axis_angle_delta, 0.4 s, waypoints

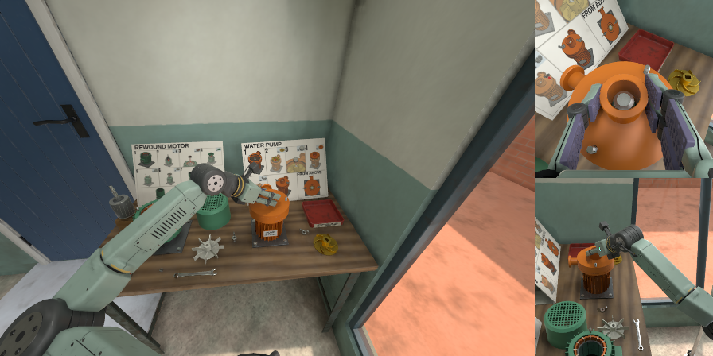R 724 -109 198, 37 -69 -62, -88 -47 0, 49. Base. Camera 243 -16 599, 82 -15 -56, -18 -98 0

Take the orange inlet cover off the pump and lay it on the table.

position: 0.0 0.0 2.2; rotation: 0.69 -0.71 -0.12 0.1; gripper: 4.0
base: 0.0 0.0 0.0
